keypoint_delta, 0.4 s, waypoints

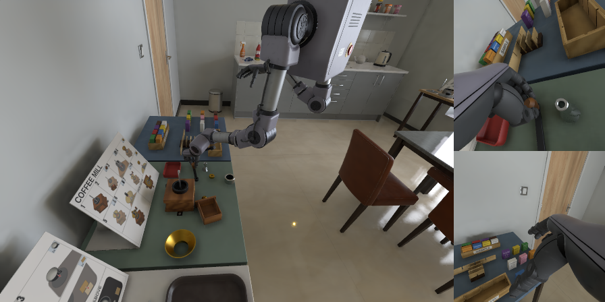R 131 349 1250, -54 82 -18, -65 -27 71, 96, tips 15 -12 123, 26 105 124, 5 106 125, -16 106 122, -40 102 103. L -138 724 888, 0 100 0, 53 0 -85, 17, tips 15 -30 124, 22 -61 125, 5 -63 125, -12 -43 56, -28 -40 51. Base. Camera 759, 4 57 82, 100 -6 0

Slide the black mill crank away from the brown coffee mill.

R500500500500501500500501500 L500500502492500513508500487t505462481i498520491m500521489r500500500l500501501 B500500500
